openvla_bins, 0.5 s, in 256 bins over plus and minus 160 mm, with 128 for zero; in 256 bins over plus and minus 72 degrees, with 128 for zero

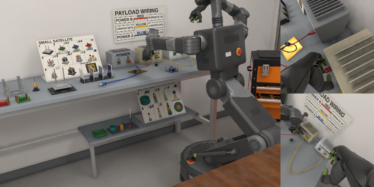R 422 -534 2156, 4 94 33, -60 -24 76, 19, tips 16 23 107, 17 70 107, 6 43 74, -10 40 66, -21 39 59. L 77 -282 2284, 33 61 73, 75 -63 19, 19, tips 17 -23 107, 17 -70 108, 6 -44 73, -10 -39 63, -22 -39 58. Base. Camera 1341, -4 -94 -33

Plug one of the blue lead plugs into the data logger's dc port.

128 128 128 128 128 128 49 128 128 128 128 128 128 128 128 128 128 128 128 128 128 128 117 95 40 119 158 149 48 128 128 128 128 128 128 128 128 128 128 127 129 128 128 129 128 128 128
